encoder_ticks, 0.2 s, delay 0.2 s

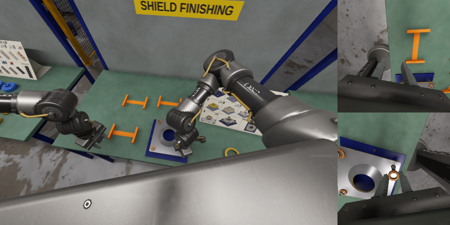R joints 79 4 -124 130 -68 -30 114, 274 -107 125, 0 0 -100, -99 -17 0, 29. L joints 91 42 -118 132 -69 -18 51, 362 280 192, 0 0 -100, 82 -57 0, 42. Torso joints 941. Base. Head -10 58. Camera 118 -11 772, 52 -9 -85, -17 -98 0
2951,2091,634,3524,1272,1706,3339,29,3078,2531,705,3551,1267,1846,2633,42,941,0,0,2048,1935,2708

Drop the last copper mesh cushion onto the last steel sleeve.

2893,2109,615,3458,1298,1667,3259,0,3078,2532,705,3552,1267,1846,2632,42,941,0,0,2048,1935,2708
